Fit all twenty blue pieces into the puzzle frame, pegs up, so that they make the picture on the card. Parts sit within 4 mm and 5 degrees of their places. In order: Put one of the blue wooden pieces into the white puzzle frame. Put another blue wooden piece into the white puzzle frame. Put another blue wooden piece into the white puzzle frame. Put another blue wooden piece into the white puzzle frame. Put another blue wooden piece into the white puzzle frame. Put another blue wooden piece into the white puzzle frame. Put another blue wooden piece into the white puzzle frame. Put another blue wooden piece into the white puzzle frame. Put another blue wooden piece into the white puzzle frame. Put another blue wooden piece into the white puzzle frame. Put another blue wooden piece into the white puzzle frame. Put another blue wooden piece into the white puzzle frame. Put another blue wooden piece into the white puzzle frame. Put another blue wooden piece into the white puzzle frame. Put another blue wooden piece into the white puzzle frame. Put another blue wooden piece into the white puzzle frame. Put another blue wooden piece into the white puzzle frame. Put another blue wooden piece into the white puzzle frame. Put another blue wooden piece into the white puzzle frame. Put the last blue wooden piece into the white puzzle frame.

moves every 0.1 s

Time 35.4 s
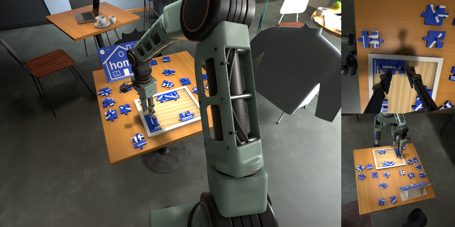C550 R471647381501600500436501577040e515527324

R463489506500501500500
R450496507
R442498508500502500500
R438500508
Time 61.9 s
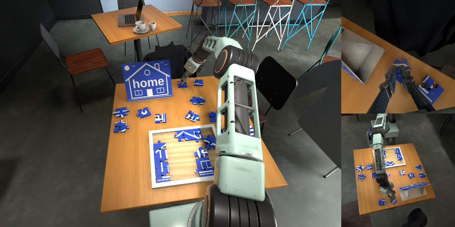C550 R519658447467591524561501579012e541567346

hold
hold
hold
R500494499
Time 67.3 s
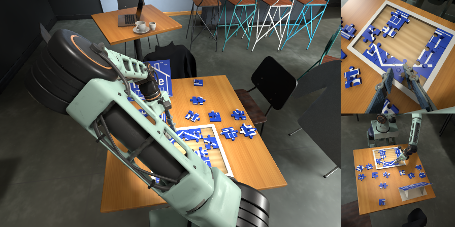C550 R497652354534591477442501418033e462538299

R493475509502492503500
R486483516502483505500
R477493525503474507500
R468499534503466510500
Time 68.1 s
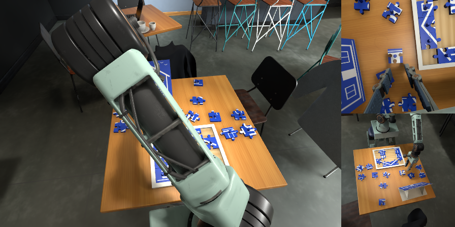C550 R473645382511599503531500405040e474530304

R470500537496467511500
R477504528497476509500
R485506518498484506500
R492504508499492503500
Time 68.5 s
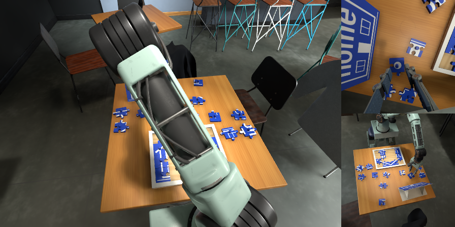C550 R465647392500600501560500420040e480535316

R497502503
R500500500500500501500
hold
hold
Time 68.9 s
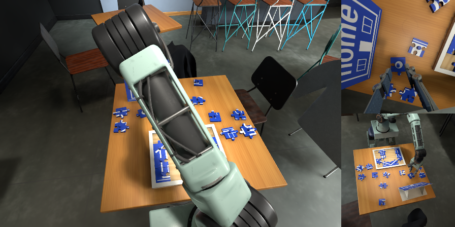C550 R465647393499600500560501420040e480536317

hold
hold
R500513500500500500496
R500525500500500500492
R500528500e492514506
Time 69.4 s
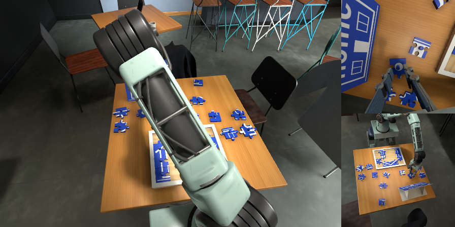C550 R465654393499600500560500420032e480538318

R499522500500500500468
R499513499
R500506500
R500502500
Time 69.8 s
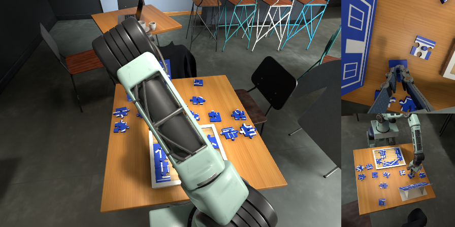C550 R464658393500600500560500420011e478542320

hold
hold
R500494500
R500486500
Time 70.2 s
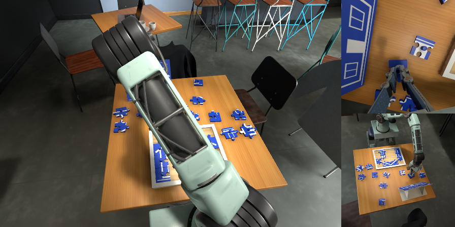C550 R465657392499600500560501420011e478541319

R501477498500496500500
R502474495500491500500
R504478490500482500500
R507484485500472500500
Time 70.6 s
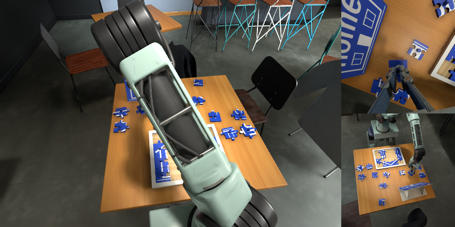C550 R466647389499600501575501434011e481534315

R510491481500463500500
R511496478499456500500
R512499477499454499500
R513500477500452499500
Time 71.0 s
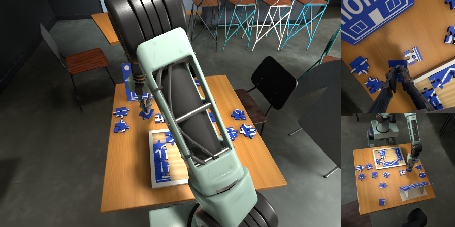C550 R471645379499600500600501494011e489525311

R513500476500452500500
R512499476499453500500
R512500476499453500500
R512500476499452500500
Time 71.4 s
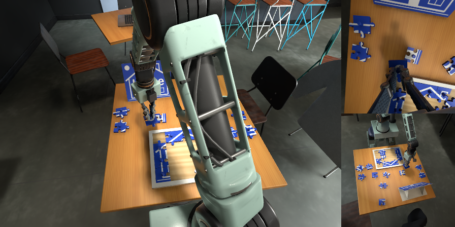C550 R476645369499600500579501561011e498518307

R512500477500452500500
R512500477500452499500
R512500476499452499500
R512501476499454500500
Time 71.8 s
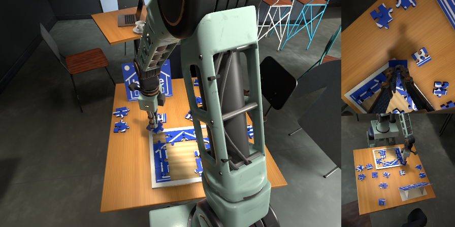C550 R481645359500600499519501598011e506514303

R511502479499458500500
R509502482500464500500
R506504487500474500500e504496495
R505506492500482500500
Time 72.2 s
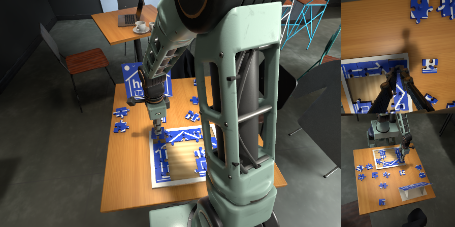C550 R484647352500600500472500596011e511511300

R503510496
R502513499499498500500
R500512500
R499508500500500500500
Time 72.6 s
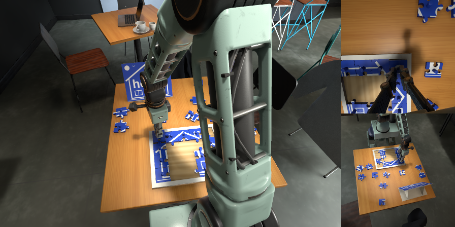C550 R485652352500600499467501594011e510513303

hold
R500501500501500500500
hold
hold
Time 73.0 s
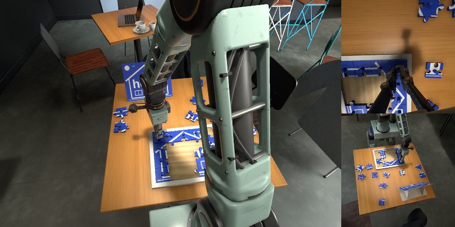C550 R485653352500600500467500594011e510513304

hold
R500501500500501500500
R501505500500500500500
R501508500500498500500
R500507500
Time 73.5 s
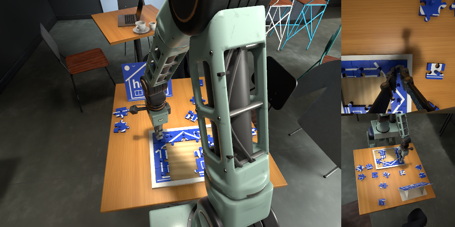C550 R485655352500600500466501594011e510514305

R500506500500500500520
R500505500
R500505500
hold
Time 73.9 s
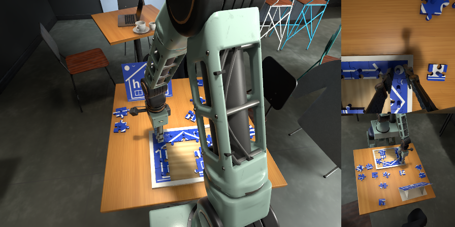C550 R485657351500600499466501594031e509515307

R500501500
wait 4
R500493501
R499484501500500500509
R496477502
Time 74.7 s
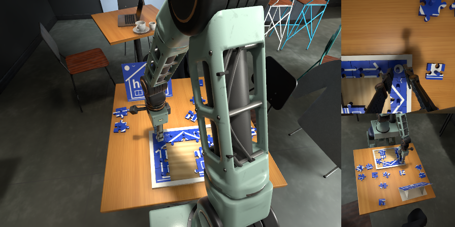C550 R485654352500600500466501594031e510514305

R490476504500499500500
R478482508
R466491512
R456498517500499500500
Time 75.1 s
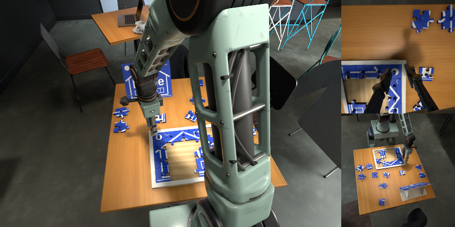C550 R476646355500600500465500594040e508513303

R449501520500498500500
R445501521
R445500520500499500500
R450500517
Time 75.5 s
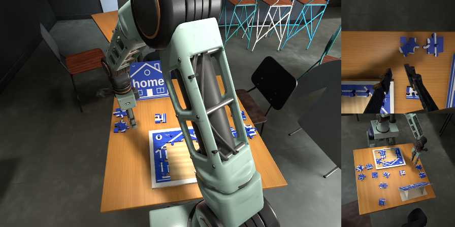C550 R453646365501600499464501593040e497522312

R458501513500499501500
R468503511501499501500
R480506508
R490504504
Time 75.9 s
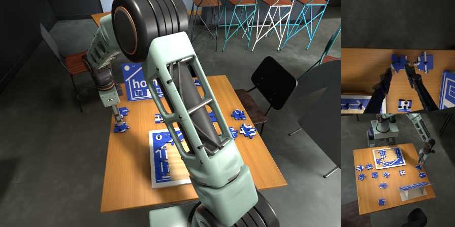C550 R439647370501600499463501593040e489529316

hold
hold
hold
R500512500500499500496
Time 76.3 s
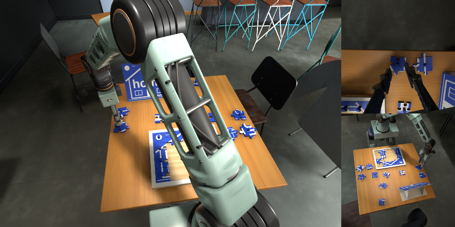C550 R438648370501600500463501593040e489530316

R499523499500499500492
R499527499
R499522499500500500468
R499513499
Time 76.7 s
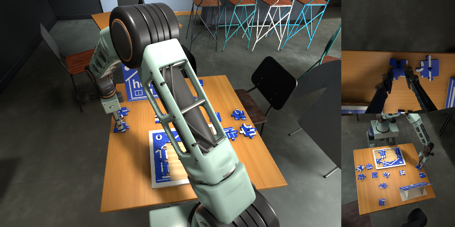C550 R438657370501600499462501592026e486534319

R499506500
R500502500
hold
hold
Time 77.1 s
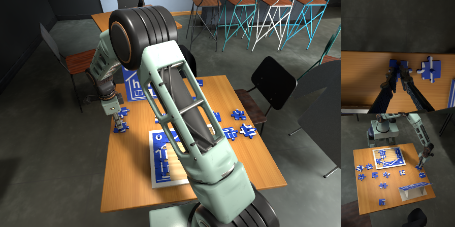C550 R438659370501600499462501592011e486535320

R501494500
R501486499500501500500
R503477498500504501500
R506474497500509500500
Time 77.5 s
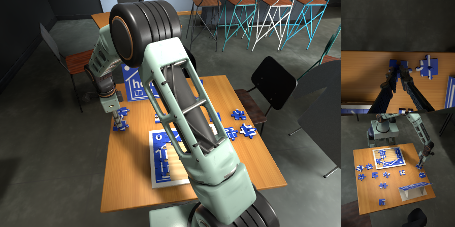C550 R438653369500600500464500593011e488532318

R513477495500518500500
R519484492500526500500e505482482
R527492488499536500500
R532497485499543499500
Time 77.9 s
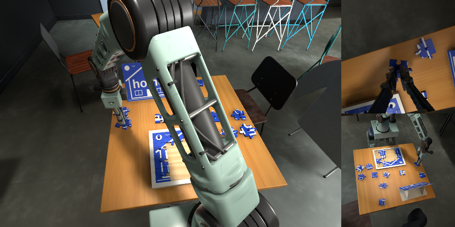C550 R446646366500600500502500600011e491524310

R533500485500545499500
R532500485500545500500
R533499485499545500500
R534499485499545499500
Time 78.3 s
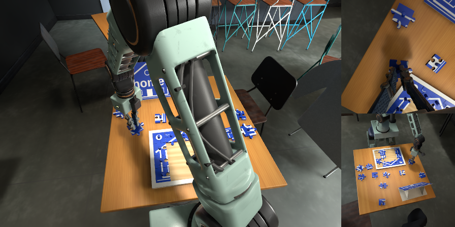C550 R461646358499600500565501576011e494517302

R532500485499545499500
R532500485500545500500
R532499485500545500500
R532499485499545499500
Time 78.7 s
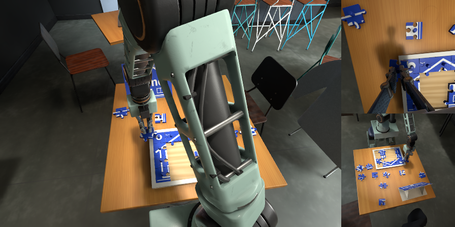C550 R474646351499600500598501518011e497512295

R533500485499546499500
R533500486500546499500
R533500485500546500500
R533500485500545500500
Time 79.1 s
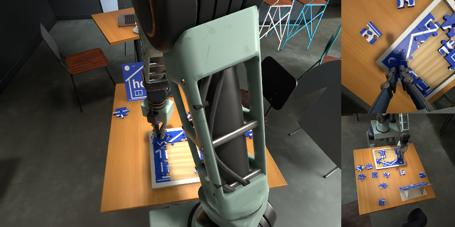C550 R489646345499600501587501451011e501509289

R529500487500540500500e504496489
R524501489499533499500
R517505492499525499500
R512508494500517499500
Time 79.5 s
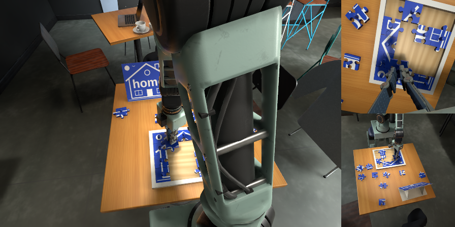C550 R499647340499600501552501414011e502507286

R506511497500508499500
R502513498
R500512500
R500508500
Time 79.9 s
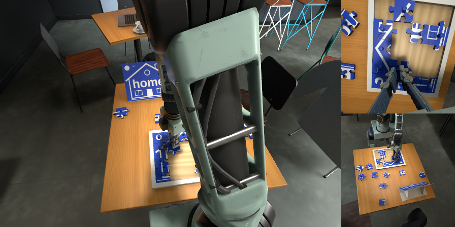C550 R500652338500600500545500411011e500509289

R499504500
hold
R500500500
hold
hold
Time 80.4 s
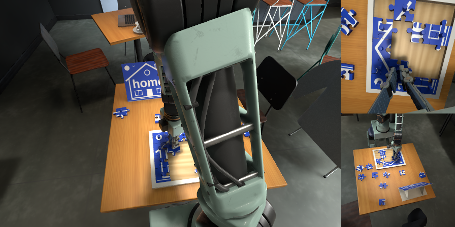C550 R500653339500600501546500411011e499510290

R500500500500498500500
R500500500500496500500
R500500499500496500500
R500501499
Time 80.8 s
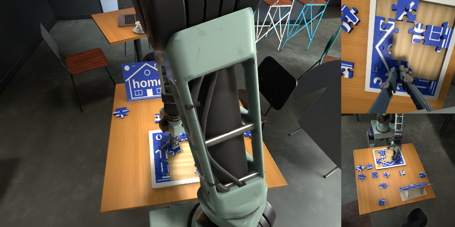C550 R500653338500600501550501413011e500509290

R500505500
R500509501500499500500
R500508501
R500505501500500500520
